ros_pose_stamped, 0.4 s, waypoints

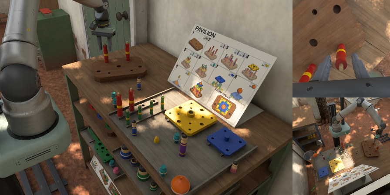R 498 374 975, 0 0 -100, -62 78 0, 42. Base. Camera -2 -743 1533, 46 67 -59, 83 -56 0
pose: {position: {x: 0.4982, y: 0.3739, z: 0.9755}, orientation: {x: -0.330, y: 0.944, z: 0.000, w: 0.003}}
gripper: {position: 0.0419}
base: {forward: 0.0000, left: 0.0000, turn_left: 0.000}

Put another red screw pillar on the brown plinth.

pose: {position: {x: 0.4949, y: 0.3690, z: 1.0364}, orientation: {x: -0.450, y: 0.893, z: 0.001, w: 0.003}}
base: {forward: -0.0001, left: -0.0002, turn_left: 0.000}
